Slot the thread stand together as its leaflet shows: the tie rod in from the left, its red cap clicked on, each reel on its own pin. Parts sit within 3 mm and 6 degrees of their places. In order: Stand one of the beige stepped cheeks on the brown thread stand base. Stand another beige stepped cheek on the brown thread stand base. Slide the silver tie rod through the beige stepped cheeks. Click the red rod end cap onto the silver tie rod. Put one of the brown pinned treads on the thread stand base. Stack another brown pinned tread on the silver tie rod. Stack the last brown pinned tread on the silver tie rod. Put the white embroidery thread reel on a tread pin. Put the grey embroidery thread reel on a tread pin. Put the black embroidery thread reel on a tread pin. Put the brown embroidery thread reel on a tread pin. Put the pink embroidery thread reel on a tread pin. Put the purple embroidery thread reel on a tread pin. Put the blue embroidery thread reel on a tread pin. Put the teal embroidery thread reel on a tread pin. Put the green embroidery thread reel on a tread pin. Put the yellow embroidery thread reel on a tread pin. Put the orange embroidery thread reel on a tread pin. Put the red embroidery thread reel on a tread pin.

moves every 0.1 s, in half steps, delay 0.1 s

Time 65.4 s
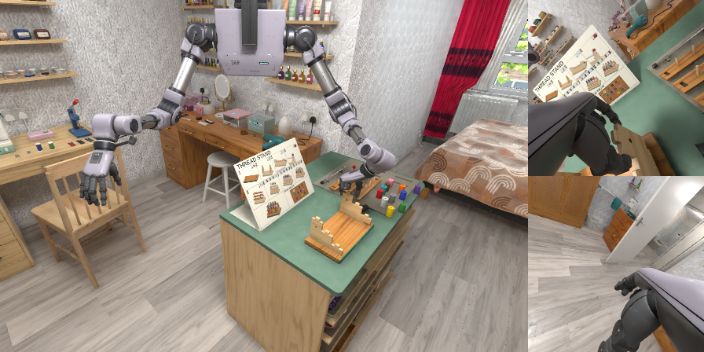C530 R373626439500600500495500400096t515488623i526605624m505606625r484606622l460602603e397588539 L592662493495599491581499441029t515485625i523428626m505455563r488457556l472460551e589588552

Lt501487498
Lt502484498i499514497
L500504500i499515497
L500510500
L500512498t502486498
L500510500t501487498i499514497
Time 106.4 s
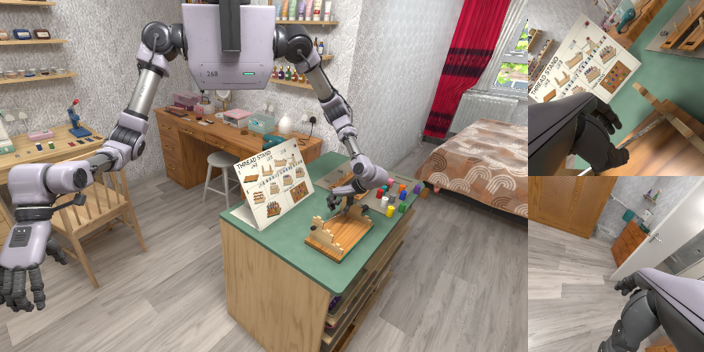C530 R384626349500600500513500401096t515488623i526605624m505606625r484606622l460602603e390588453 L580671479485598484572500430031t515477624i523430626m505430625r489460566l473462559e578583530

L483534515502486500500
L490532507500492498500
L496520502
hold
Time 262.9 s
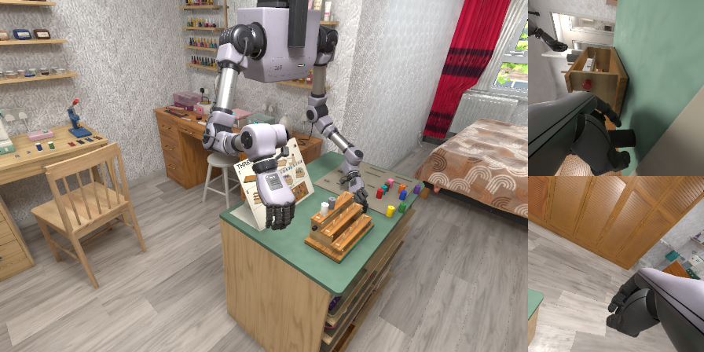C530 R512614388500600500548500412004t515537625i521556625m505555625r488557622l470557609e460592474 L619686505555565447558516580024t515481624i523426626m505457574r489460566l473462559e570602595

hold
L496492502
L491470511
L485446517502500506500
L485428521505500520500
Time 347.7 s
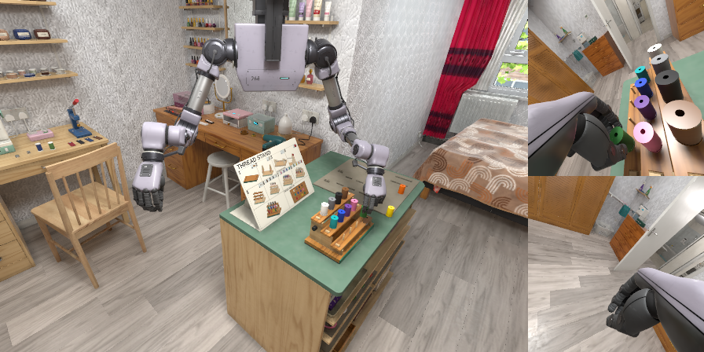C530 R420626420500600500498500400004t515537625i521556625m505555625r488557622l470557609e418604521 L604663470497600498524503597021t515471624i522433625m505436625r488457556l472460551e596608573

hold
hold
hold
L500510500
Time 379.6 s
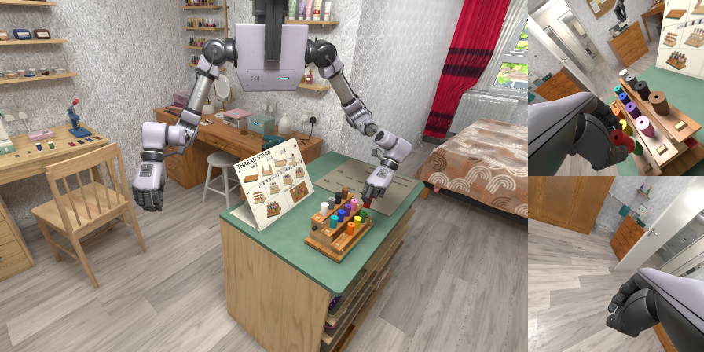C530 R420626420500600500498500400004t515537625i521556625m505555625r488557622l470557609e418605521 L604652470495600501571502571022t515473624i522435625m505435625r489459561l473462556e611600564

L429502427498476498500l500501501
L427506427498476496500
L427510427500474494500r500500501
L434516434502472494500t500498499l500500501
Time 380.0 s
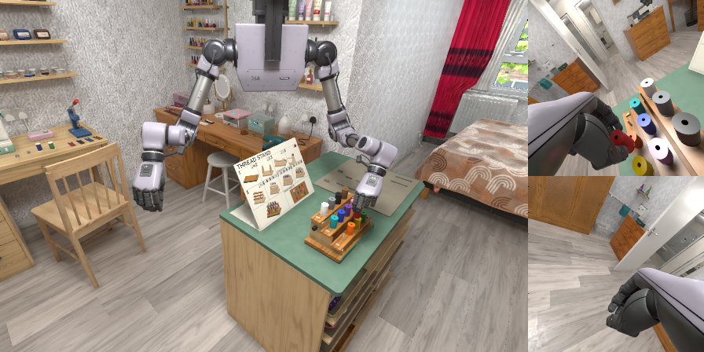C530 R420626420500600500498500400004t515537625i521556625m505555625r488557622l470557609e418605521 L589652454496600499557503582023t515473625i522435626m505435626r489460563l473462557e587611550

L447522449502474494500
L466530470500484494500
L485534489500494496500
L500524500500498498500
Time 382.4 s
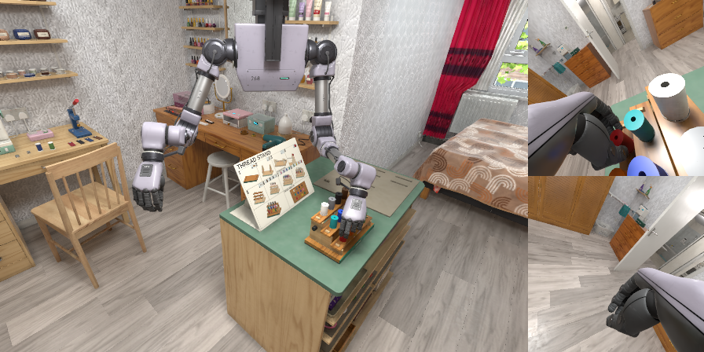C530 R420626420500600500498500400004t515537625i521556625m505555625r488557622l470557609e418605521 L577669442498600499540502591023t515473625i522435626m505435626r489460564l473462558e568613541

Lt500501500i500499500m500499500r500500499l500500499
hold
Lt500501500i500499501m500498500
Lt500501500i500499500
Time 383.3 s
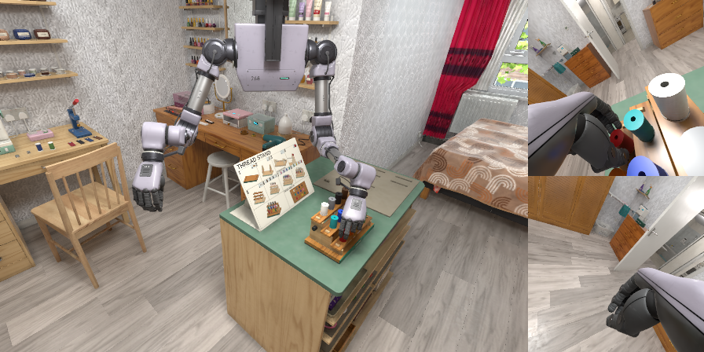C530 R420626420500600500498500400004t515537625i521556625m505555625r488557622l470557609e418605521 L577669442498600499540502591034t515478625i523429626m505429626r489460565l473462558e568613541

hold
Lt501500500
hold
hold
L500472500
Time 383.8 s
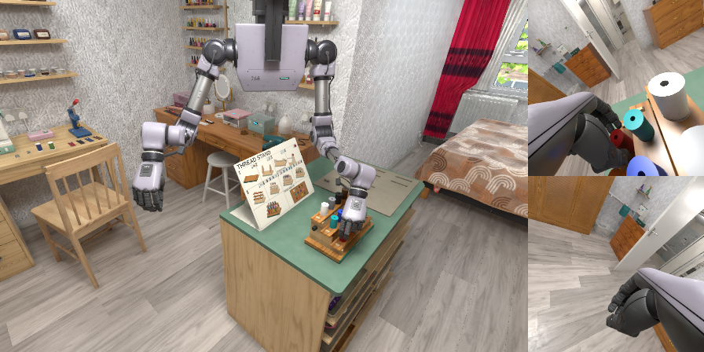C530 R420626420500600500498500400004t515537625i521556625m505555625r488557622l470557609e418605521 L577669442498600499540502591034t515478625i523429626m505428626r489460566l473463559e568613541

L500442500
L502416498
L502400496
L502392496t500504500i500496500m500496500
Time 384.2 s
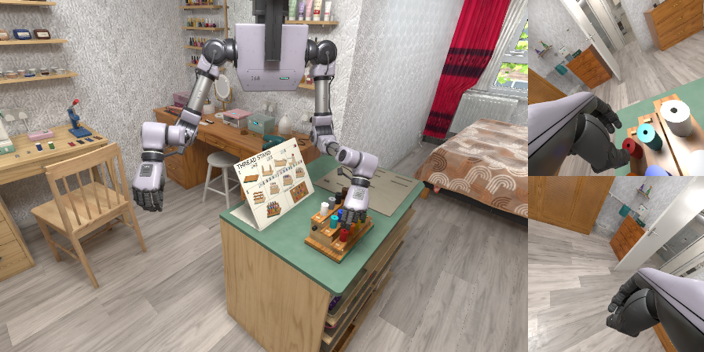C530 R420626420500600500498500400004t515537625i521556625m505555625r488557622l470557609e418604521 L577655442498600498540502591034t515478625i523429626m505428626r489460566l473463559e568613541

L500388498t500507500i501493500m500493500
L500392500t500510500i501490500m500490500
L500392502t500511499i501490499m500490499
L500412502
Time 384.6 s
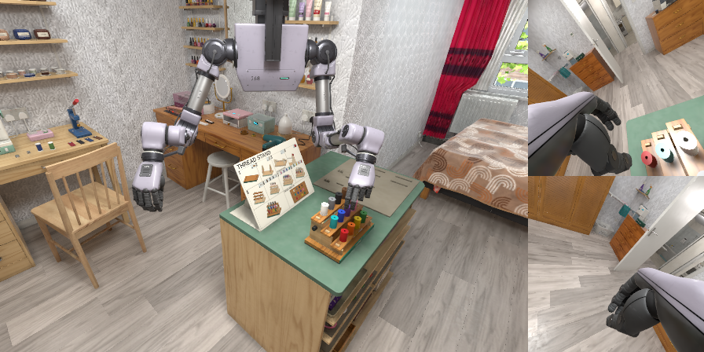C530 R420626420500600500498500400004t515537625i521556625m505555625r488557622l470557609e418604521 L577631442498600498540502591051t515486625i523420626m505419626r489460566l473463559e569612537

L500438502t500504500
L500470502i500499500m500499500
L500490500
hold
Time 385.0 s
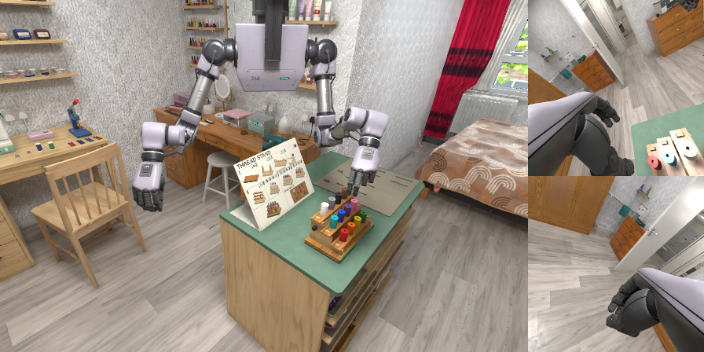C530 R420626420500600500498500400004t515537625i521556625m505555625r488557622l470557609e418604521 L577620442498600499540502591062t515492625i524415625m505414625r489460566l473463559e570610532

hold
Rt500499500i500501500m500502501r500501500l500501500
Rt500496500i500505500m500505501r500504500l499505500
Rt500492499i501508500m500508500r499508500l499507500
Rt500490500i501510500m500510500r499509500l498507500
Rt500489500i501510500m500511500r499510500l498509500
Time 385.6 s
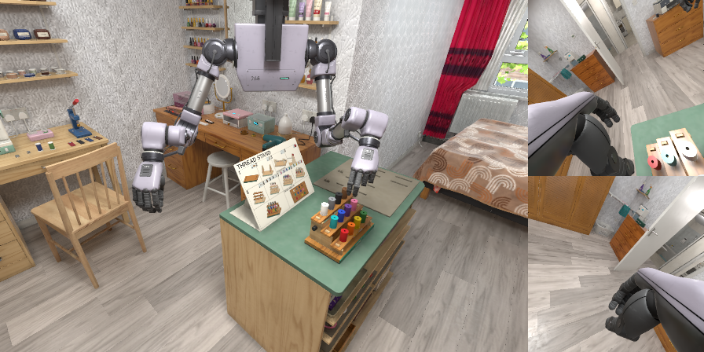C530 R420626420500600500498500400015t515532624i522562625m505562625r488562622l469563609e418605521 L577620442498600499540502591062t515492625i524415625m505414625r489460566l473463559e570610532

Rt500489500i501511500m500511500r499511500l498510500
Rt500489500i501511500m500511500r499511500l497512500
Rt500488500i501511500m500511500r499511500l498510500
Rt500488500i501511500m500511500r499511500l498509500
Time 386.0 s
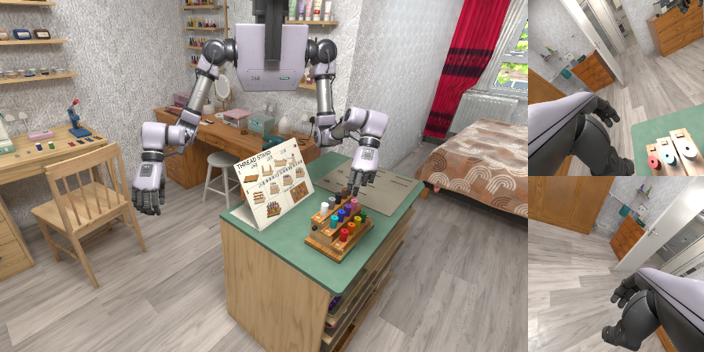C530 R420626420500600500498500400043t515518625i523576625m505576625r487576622l466576609e418605521 L577620442498600499540502591062t515492625i524415625m505414625r489460566l473463559e570610532

Rl498508500
hold
hold
hold
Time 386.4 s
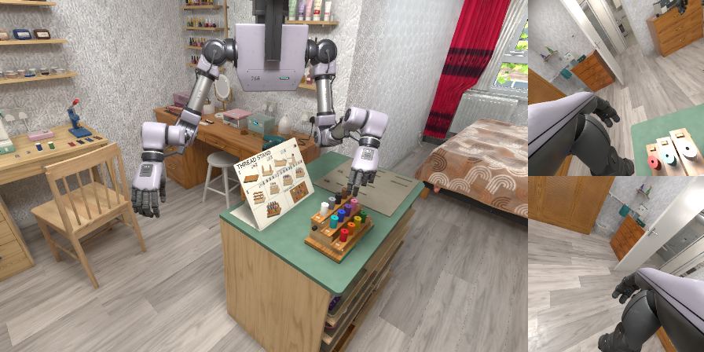C530 R420626420500600500498500400062t515509625i524585625m505585625r486585622l464586609e418605521 L577620442498600499540502591062t515492625i524415625m505414625r489460566l473463559e570610532

hold
hold
hold
hold
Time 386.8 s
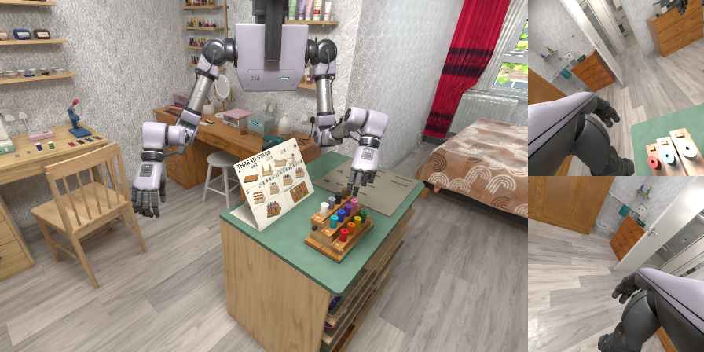C530 R420626420500600500498500400062t515508625i524585625m505585625r486585622l464586609e418605521 L577620442498600499540502591062t515492625i524415625m505414625r489460566l473463559e570610532

hold
hold
hold
hold
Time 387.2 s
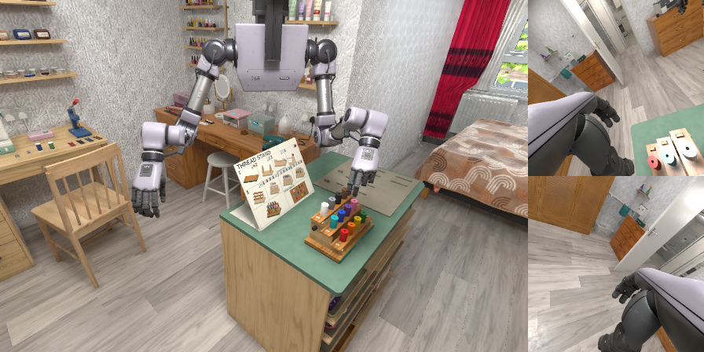C530 R420626420500600500498500400062t515508625i524585625m505585625r486585622l464586609e418605521 L577620442498600499540502591062t515492625i524415625m505414625r489460566l473463559e570610532

done
